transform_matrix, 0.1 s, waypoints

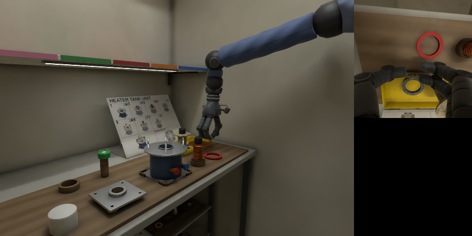R 894 -514 80, 2 5 -100, 0 100 5, 27, tips 0 -25 158, 15 24 161, -15 24 160. Base. Camera 369 310 344, 66 -73 -17, -74 -67 1
matrix: -1.000 -0.005 0.015 0.894 -0.004 0.999 0.049 -0.514 -0.015 0.049 -0.999 0.080; gripper: 0.027; thumb: 0.000 -0.025 0.158; index: 0.015 0.024 0.161; middle: -0.015 0.024 0.160
base: 0.000 0.000 0.000

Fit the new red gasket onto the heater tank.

matrix: -1.000 -0.002 0.002 0.863 -0.002 0.998 0.056 -0.501 -0.002 0.056 -0.998 0.075
